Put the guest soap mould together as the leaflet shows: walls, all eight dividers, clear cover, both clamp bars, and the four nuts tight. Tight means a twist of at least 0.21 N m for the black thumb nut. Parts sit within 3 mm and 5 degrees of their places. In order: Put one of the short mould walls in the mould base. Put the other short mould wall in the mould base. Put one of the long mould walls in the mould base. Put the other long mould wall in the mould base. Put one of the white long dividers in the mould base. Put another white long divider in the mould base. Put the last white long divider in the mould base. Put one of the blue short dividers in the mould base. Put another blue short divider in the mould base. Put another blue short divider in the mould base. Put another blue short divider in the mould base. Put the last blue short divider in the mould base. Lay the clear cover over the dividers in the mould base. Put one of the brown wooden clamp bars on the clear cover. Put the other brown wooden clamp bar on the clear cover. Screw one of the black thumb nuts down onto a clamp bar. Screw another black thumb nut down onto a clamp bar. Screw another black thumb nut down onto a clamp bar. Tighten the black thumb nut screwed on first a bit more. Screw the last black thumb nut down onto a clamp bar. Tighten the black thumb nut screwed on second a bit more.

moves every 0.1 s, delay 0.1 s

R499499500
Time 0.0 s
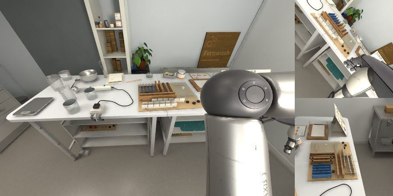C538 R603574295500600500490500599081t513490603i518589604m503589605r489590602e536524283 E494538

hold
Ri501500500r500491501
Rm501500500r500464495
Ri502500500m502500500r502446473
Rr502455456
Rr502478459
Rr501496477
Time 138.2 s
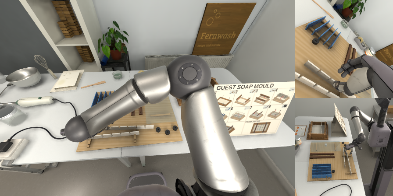C548 R455607302501600500508500600018t513524604i520555606m506554605r492534555e521531292 E494549

R494535496500490500500
R497531498
R499521499
hold
hold
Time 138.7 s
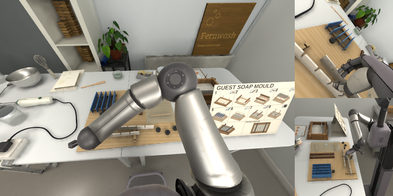C548 R452620300500600499491501600018t513524604i520555606m506554605r492534555e517536294 E494549

R500500499
hold
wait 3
R501500500
hold
hold
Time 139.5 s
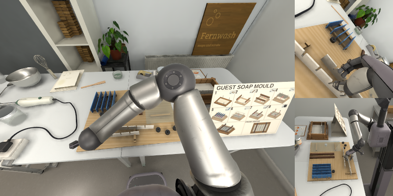C548 R452621300500600500491500600018t513524604i520555606m506554605r492534555e517537294 E494549

hold
R502508498t500501500i500499500m500499500
R504516496500499500500t500505499i500497499m500497499
R504522496t500501500i500499500m500499500
R501521498i500499500
R500515499
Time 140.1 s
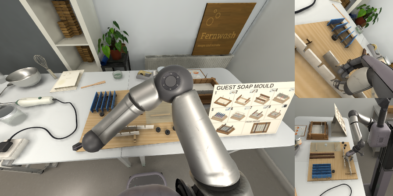C548 R453625299500600499490501600014t513527604i520553605m506552605r492534555e516538295 E494549

hold
hold
hold
hold
Rt500505500i500495500m500495500
hold
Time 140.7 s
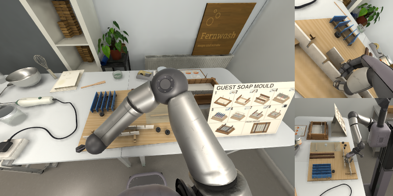C548 R453629299500600499490501600015t512525604i520553605m506553605r492534555e514540295 E494549

Ri500494500m500495500
Rt500504500i500494500m500495500
Rt500504500i500494500m500495500
Rt500504500i500494500m500495500
R500494500t500502499i500498499m500499499
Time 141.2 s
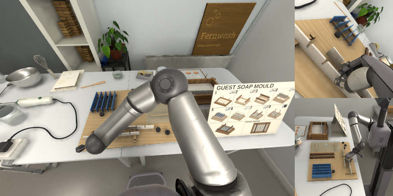C548 R453629299500600499490501600002t513531605i520546606m506546606r492534555e514540295 E494549

R500484500t501508497i499496498m499497498r500500499
R501470499t501514495i498495497m499495497r500500497
R501457499t502516494i499495497m499495497
R501447500t502517494i499494497m500494497
R501444500m500493497r500500498
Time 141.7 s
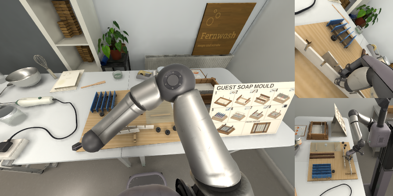C548 R454621299500600500490500600000t512531604i519542605m505544605r492534553e518536294 E494549

R504451510i499496498r500500498
R509465527t502516494r500500498
R516479546500501500500
R521491557r500500498
R523497561
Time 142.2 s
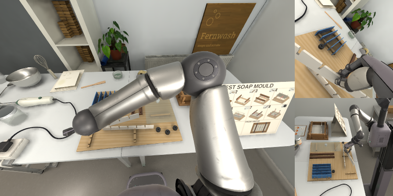C548 R456603307500600500490500600000t512532604i520541605m506544605r492534550e529530293 E494549

R522499559500501500500
R518499553t503516494r500501498
R515499542
R510500529
R506499515
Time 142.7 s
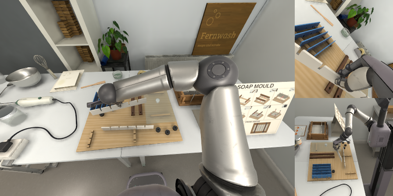C548 R464602329500600499492501600000t512532604i520541605m506544605r492534548e539534297 E494549

Rr500501499
hold
hold
Rm498492495
R499500499
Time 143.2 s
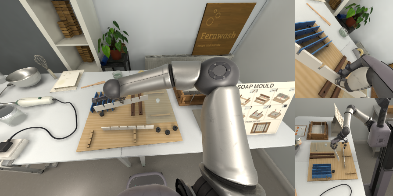C548 R466602335500600499492501600000t512531604i520541605m506544605r492536547e540535298 E494549

R498500499
hold
hold
hold
hold
B501496500
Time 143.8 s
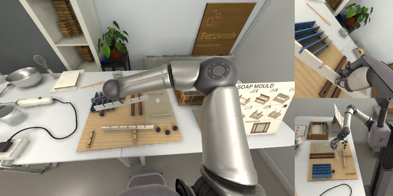C548 R466602334500600499492501600000t512531605i520541605m504544605r492536547e540535298 E494549

B503487500
B505473500
B507459500
B509447500
B511440500
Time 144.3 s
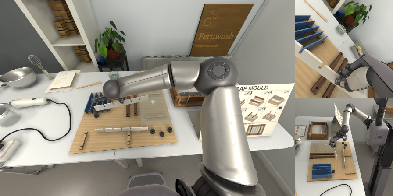C548 R467602335500600500492501600000t512531605i520541605m504544605r492536547e539535297 E494549

B512437500
R499500499 B512438500
B511443500
B509451500
B507463500
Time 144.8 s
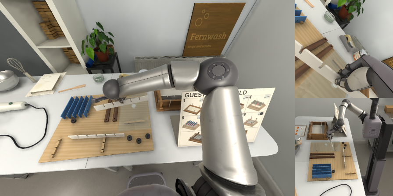C548 R466602334500600499492501600000t512531605i520541605m504544605r492536547e537535297 E494549

B504477500
B502490499
B503492500
B506484500
B511471500
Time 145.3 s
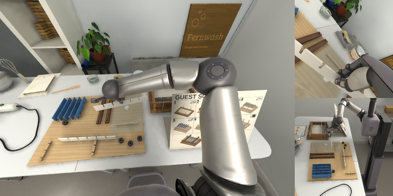C548 R466602334500600500492500600000t512531605i520541605m504544605r492536547e540535298 E494549

B515460500
B519450500
B521443500
Rm500493497 B523439500
B524436500
